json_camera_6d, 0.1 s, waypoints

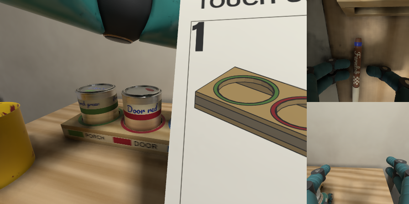R 427 -181 58, 13 -3 99, 99 4 -13, 112, tips 0 -65 145, 12 64 146, -12 64 147. L 247 140 230, 0 93 37, 28 -35 89, 28, tips 0 23 129, 12 -21 130, -12 -22 130. Base. Head 28 22. Camera 214, 0 -93 -37
{"right": {"position": [0.427, -0.181, 0.058], "rotation": [0.035, -0.999, -0.038, 0.991, 0.039, -0.125], "gripper": 0.112, "thumb": [0.000, -0.065, 0.145], "index": [0.012, 0.064, 0.146], "middle": [-0.012, 0.064, 0.147]}, "left": {"position": [0.247, 0.140, 0.230], "rotation": [-0.959, -0.105, 0.263, 0.283, -0.355, 0.891], "gripper": 0.028, "thumb": [0.000, 0.023, 0.129], "index": [0.012, -0.021, 0.130], "middle": [-0.012, -0.022, 0.130]}, "base": [0.000, 0.000, 0.000], "head": [0.490, 0.384]}

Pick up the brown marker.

{"right": {"position": [0.427, -0.182, 0.057], "rotation": [0.035, -0.999, -0.038, 0.991, 0.039, -0.125], "gripper": 0.112, "thumb": [0.000, -0.065, 0.145], "index": [0.012, 0.064, 0.146], "middle": [-0.012, 0.064, 0.146]}, "left": {"position": [0.247, 0.142, 0.231], "rotation": [-0.962, -0.095, 0.255, 0.272, -0.356, 0.894], "gripper": 0.015, "thumb": [0.000, 0.015, 0.130], "index": [0.012, -0.013, 0.131], "middle": [-0.012, -0.013, 0.131]}, "base": [0.000, 0.000, 0.000], "head": [0.486, 0.383]}
